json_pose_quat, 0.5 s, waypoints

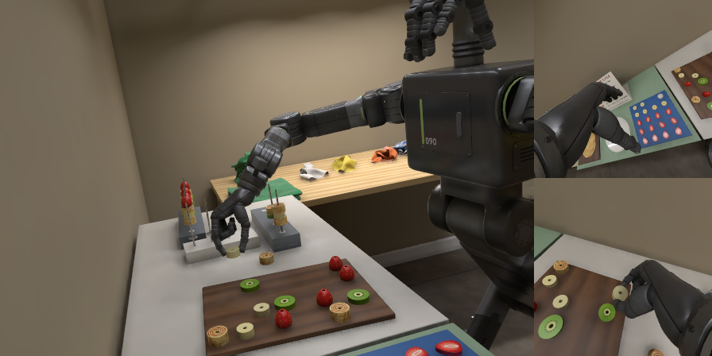R 565 -134 108, 11 36 -93, 96 -28 0, 13, tips 15 27 124, 16 68 125, 6 44 64, -9 41 57, -21 41 52. L 362 328 484, 0 0 -100, -100 1 0, 96, tips 15 12 123, 21 -106 124, 4 -106 125, -13 -107 122, -28 -104 102. Base. Camera 785 761 480, -33 -91 -23, -92 37 -13
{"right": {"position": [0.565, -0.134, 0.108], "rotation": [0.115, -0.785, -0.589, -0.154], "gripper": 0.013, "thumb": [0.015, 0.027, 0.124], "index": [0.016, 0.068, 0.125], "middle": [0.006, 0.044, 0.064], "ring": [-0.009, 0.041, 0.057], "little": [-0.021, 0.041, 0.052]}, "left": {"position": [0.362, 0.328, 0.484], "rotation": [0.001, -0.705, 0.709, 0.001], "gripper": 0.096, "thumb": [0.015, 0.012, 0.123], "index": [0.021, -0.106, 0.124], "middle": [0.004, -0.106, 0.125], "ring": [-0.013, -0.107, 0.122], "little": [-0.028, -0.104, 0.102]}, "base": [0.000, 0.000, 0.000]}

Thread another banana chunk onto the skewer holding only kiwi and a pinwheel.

{"right": {"position": [0.498, -0.223, 0.157], "rotation": [0.113, -0.791, -0.582, -0.153], "gripper": 0.000, "thumb": [0.016, 0.038, 0.122], "index": [0.016, 0.057, 0.123], "middle": [0.006, 0.045, 0.062], "ring": [-0.010, 0.042, 0.057]}}
